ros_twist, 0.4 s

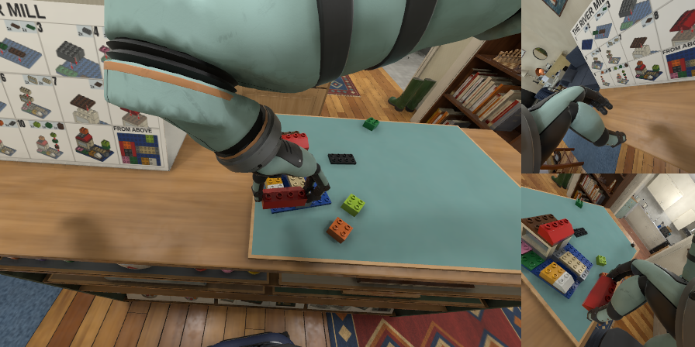R 397 -78 114, 0 0 -100, -2 -100 0, 59, tips 13 4 105, 18 76 106, 3 76 105. L 437 321 151, 0 0 -100, -77 -64 0, 44, tips 12 -11 104, 18 -67 105, 3 -67 105. Base. Head -9 32. Camera 251 -12 346, 63 -13 -77, -14 -99 5

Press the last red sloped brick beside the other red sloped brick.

right_twist: {linear: {x: 0.162, y: -0.054, z: 0.040}, angular: {x: 0.02, y: -0.03, z: 0.07}}
right_gripper: {position: 0.044}
right_thumb: {thumb_x: 0.000, thumb_y: 0.000, thumb_z: 0.000}
right_index: {index_x: 0.000, index_y: 0.000, index_z: 0.000}
right_middle: {middle_x: 0.000, middle_y: 0.000, middle_z: 0.000}
left_twist: {linear: {x: 0.000, y: 0.000, z: 0.000}, angular: {x: 0.00, y: 0.00, z: 0.00}}
left_gripper: {position: 0.044}
left_thumb: {thumb_x: 0.000, thumb_y: 0.000, thumb_z: 0.000}
left_index: {index_x: 0.000, index_y: 0.000, index_z: 0.000}
left_middle: {middle_x: 0.000, middle_y: 0.000, middle_z: 0.000}
cmd_vel: {linear: {x: 0.000, y: 0.000}, angular: {z: 0.000}}
head: {pan: 0.00, tilt: 0.00}
